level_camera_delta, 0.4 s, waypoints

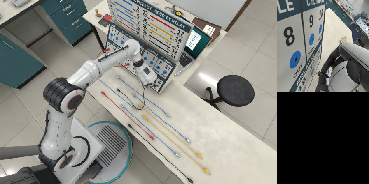R 32 815 371, -7 99 -8, 75 0 -66, 0, tips 25 52 154, 26 80 157, 9 64 89, -15 61 79, -32 60 72. Base. Camera 892, -4 93 36, 100 5 0

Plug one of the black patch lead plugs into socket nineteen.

R502501502500500500501t502511495i502490495m500500500r501501500l501499501 B500500500
